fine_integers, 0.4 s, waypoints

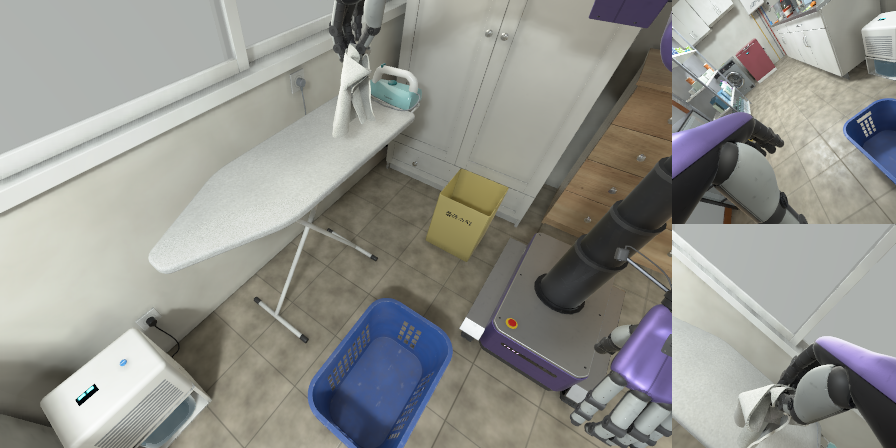R 421 -877 1231, 1 -9 -100, 12 -99 9, 4, tips 23 87 213, 37 116 219, 7 118 218, -22 116 213, -48 119 192. L 662 -5 791, 0 0 -100, -100 0 0, 168, tips 26 18 216, 37 -182 218, 7 -183 219, -22 -184 213, -49 -181 180. Camera 1195 -330 1591, -51 -42 -75, -62 78 -1
42125,-87748,123129,30463,1830,81,357,2305,8704,21279,3665,11598,21873,718,11765,21811,-2180,11569,21294,-4832,11896,19155,66193,-464,79129,22195,-22202,-28,16800,2632,1850,21620,3685,-18239,21830,699,-18298,21924,-2190,-18387,21279,-4903,-18080,17999

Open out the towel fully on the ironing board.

43432,-87110,123922,30499,796,35,0,3016,10526,20492,3574,10169,21434,735,11229,21588,-2179,11570,21290,-4828,11898,19152,66205,-465,79109,22204,-22203,-14,16800,2629,1847,21621,3686,-18234,21832,698,-18292,21926,-2192,-18386,21279,-4902,-18077,18001
